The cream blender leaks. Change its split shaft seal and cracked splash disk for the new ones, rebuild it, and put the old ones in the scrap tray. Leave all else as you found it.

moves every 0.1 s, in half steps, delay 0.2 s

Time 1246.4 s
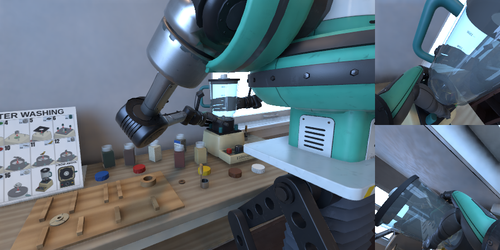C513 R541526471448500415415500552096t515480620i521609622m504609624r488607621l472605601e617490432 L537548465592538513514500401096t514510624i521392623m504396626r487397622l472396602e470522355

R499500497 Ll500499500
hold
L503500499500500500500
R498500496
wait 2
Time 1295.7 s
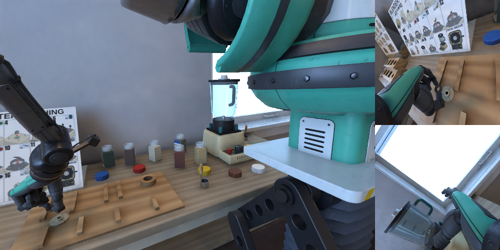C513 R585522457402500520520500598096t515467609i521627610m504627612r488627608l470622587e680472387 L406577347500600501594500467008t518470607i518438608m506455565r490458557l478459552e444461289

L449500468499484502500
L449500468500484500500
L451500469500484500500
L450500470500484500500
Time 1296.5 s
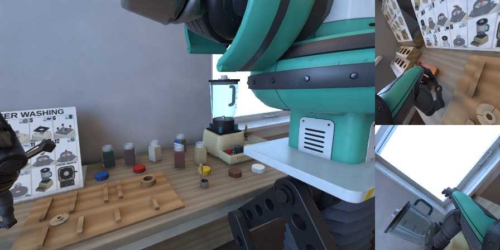C513 R585522457402500520520500598096t515467609i521627610m504627612r488627608l470622587e680472387 L385577335500600501599500487008t518470607i518438608m506455565r490458557l478459552e443462289

L448498469500484500500
L448498469500484500500
L448500469500484500500
L447500468500484500500
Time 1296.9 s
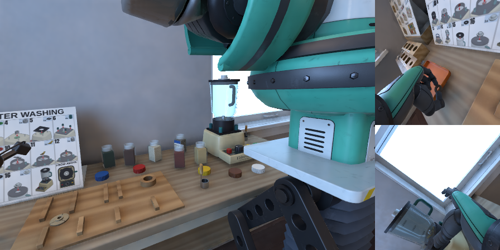C513 R585522457402500520520500598096t515467609i521627610m504627612r488627608l470622587e680472387 L375577328500600501600500498008t518470607i518438608m506455565r490458557l478459552e442465291

L448504469500484500500
L451508469499484502500
L456516469499488502500
L458522473499492502500
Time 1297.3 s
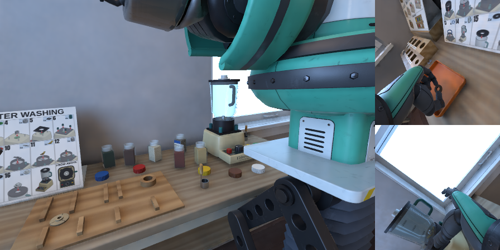C513 R585522457402500520520500598096t515467609i521627610m504627612r488627608l470622587e680472387 L365578322500600501600500510008t518470607i518438608m506455565r490458557l478459552e441470292

L463526477
L468526480500496500500
L475520483
L484512491
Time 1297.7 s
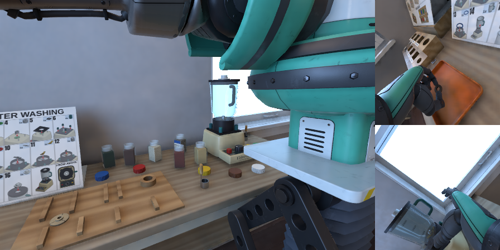C513 R585522457402500520520500598096t515467609i521627610m504627612r488627608l470622587e680472387 L357583317500600501599499514008t518470607i518438608m506455565r490458557l478459552e440478295

L492504494
hold
L500500500
hold
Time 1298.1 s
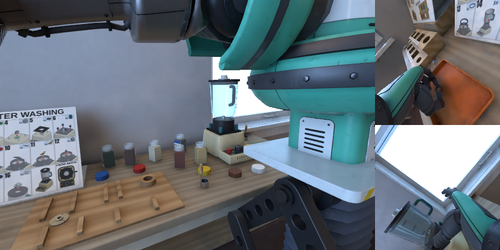C513 R585522457402500520520500598096t515467609i521627610m504627612r488627608l470622587e680472387 L355584316500600501599500514008t518470607i518438608m506455565r490458557l478459552e440481296

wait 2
L500500500
L500502500
L501504498
L501504498
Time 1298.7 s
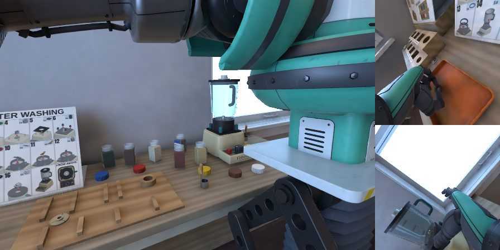C513 R585522457402500521521500598096t515467609i521627610m504627612r488627608l470622587e680472387 L355584316500600501599500514008t518470607i518438608m506455565r490458557l478459552e440482296

L498504499
L498504499
L499504502
L500504500
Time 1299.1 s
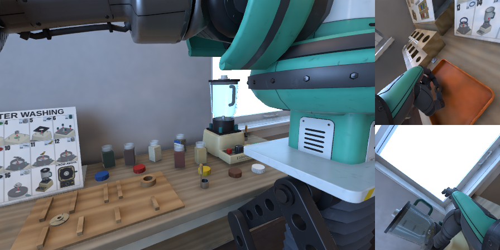C513 R585522457402500520520500598096t515467609i521627610m504627612r488627608l470622587e680472387 L355585316500600501599500514008t518470607i518438608m506455565r490458557l478459552e440483296

L500504500
hold
L502502501
L502504501
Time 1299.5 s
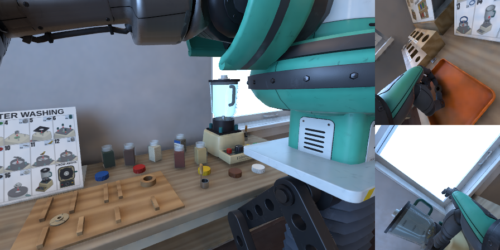C513 R585522457402500520520500598096t515467609i521627610m504627612r488627608l470622587e680472387 L355586316500600501599500514008t518470607i518438608m506455565r490458557l478459552e440483296

hold
L500500500
hold
hold
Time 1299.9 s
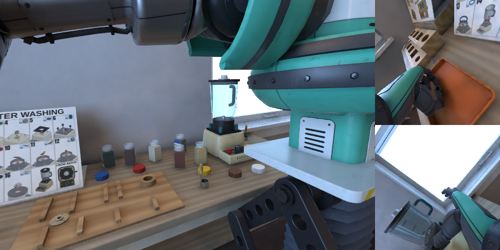C513 R585522457402500520520500598096t515467609i521627610m504627612r488627608l470622587e680472387 L355586316500600501599500514008t518470607i518438608m506455565r490458557l478459552e440483296

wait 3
Lt499499499
Lt500499500i500502499
Lt500501500i500499500
hold
Lt500502500i500498500
Lt500503500i500497500
Lt500505500i500496500
Lt500503500i500496500
hold
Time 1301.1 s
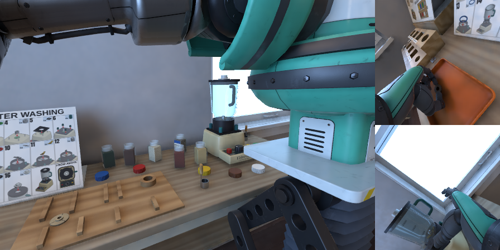C513 R585522457402500520520500598096t515467609i521627610m504627612r488627608l470622587e680472387 L355586316500600501599500514013t518473607i518435608m506455565r490458557l478459552e440483296

hold
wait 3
L500496500
L500492500
L500484500i499500500m500501503r500501502l500500502
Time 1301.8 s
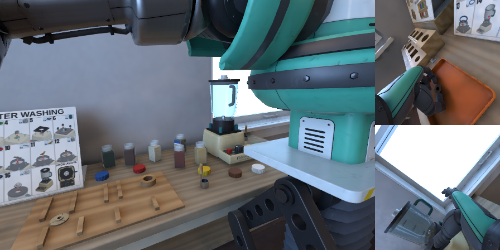C513 R585522457402500521521500598096t515467609i521627610m504627612r488627608l470622587e680472387 L355586316500600501599500514016t518475607i518432608m506455565r490458557l478459552e440483296

L500480500t499499500m500501506r500503504
L500482500m500500506r500502506l500502505
Lm500500505l500501503
Lm500500504r500499503l500500503
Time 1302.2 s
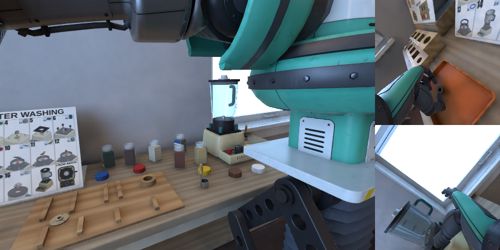C513 R585522457402500521521500598096t515467609i521627610m504627612r488627608l470622587e680472387 L355583316500600500599500514015t517474607i517432608m506456570r490460561l478460555e440480295

Lr500500502l501500502
Lr500500502
L502496501r500500502l500500501
L507490505l500500501
L516480509500502500500
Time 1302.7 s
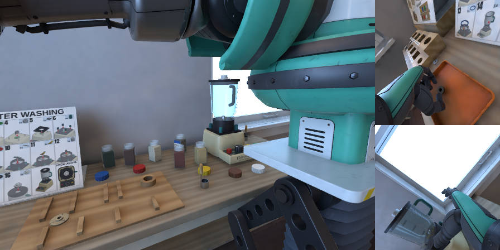C513 R585522457402500520520500598096t515467609i521627610m504627612r488627608l470622587e680472387 L355583316500600501599500514015t517474607i517432608m506456574r490460565l479460558e440480295

L530470516500504500500
L545466523500510500500l500501501
L556476531500520500500
L565488535500530500500
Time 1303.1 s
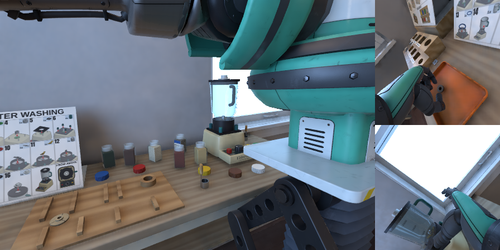C513 R585522457402500521521500598096t515467609i521627610m504627612r488627608l470622587e680472387 L359578318500600500599500512015t517474607i517432608m506456574r490460566l479460559e441472293

L574496541498536499500
L578498546499536497500
L580500550501536498500
L581500548501536498500
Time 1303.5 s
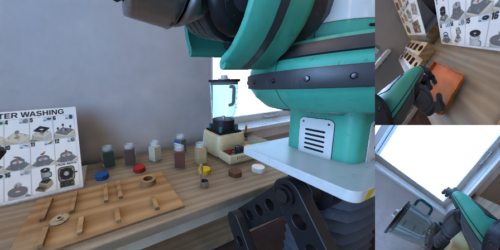C513 R585522457402500521521500598096t515467609i521627610m504627612r488627608l470622587e680472387 L374576327500600500599500489015t517474607i517432608m506456574r490460566l478461560e442463290

L582500547501536498500
L580502546501534498500
L579500547501534498500
L576502548500534500500
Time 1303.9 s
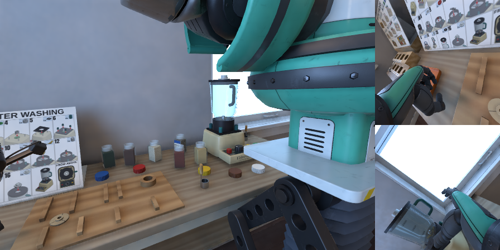C513 R585522457402500520520500598096t515467609i521627610m504627612r488627608l470622587e680472387 L389576336500600500594500467015t517474607i517432608m506456574r490460566l478461560e444460288

L573504543500532500500
L565510540500528500500
L557520534501522498500
L544528528501516498500
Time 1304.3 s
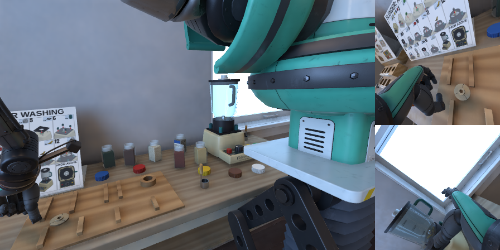C513 R585522457402500520520500598096t515467609i521627610m504627612r488627608l470622587e680472387 L404576345499600500585500447015t517474607i517432608m506456574r490460566l478461560e445460286

L526528515
L511522505
hold
hold
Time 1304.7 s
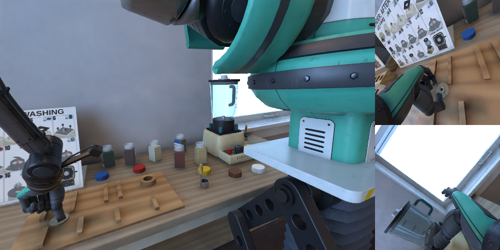C513 R585522457402500520520500598096t515467609i521627610m504627612r488627608l470622587e680472387 L412582349500600500579500439015t517474607i517432608m506456574r490460566l478461560e443464288

hold
L501500503
L502502504
L502504504
L503504502
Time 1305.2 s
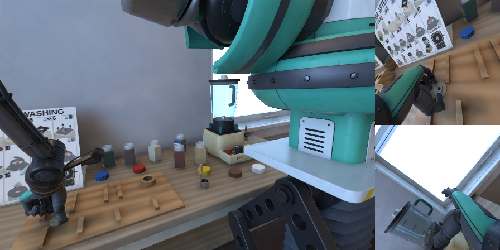C513 R585522457402500521521500598096t515467609i521627610m504627612r488627608l470622587e680472387 L412583350500600500579500439015t517474607i517432608m506456574r490460566l478461560e443465288

L502504501
L500504500
hold
L500502500
